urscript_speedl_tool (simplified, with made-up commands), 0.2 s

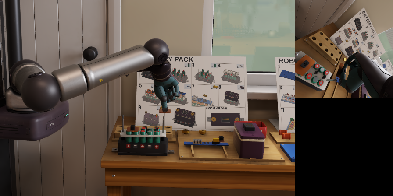R 66 355 1391, 24 97 -1, 5 0 100, 5, tips 18 32 106, 19 60 108, 7 44 64, -10 41 57, -21 41 52. Base. Camera 475, 0 22 98, 100 -1 0

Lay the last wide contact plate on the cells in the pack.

speedl(in_tool([0.150, -0.084, 0.004, 0.00, 0.00, 0.00]), a=5)
rq_move(255)
set_thumb([0.000, 0.000, 0.000])
set_index([0.000, 0.000, 0.000])
set_middle([0.000, 0.005, -0.004])
set_ring([0.000, 0.000, 0.000])
set_little([0.000, 0.000, 0.000])
set_base([0.000, 0.000, 0.00])
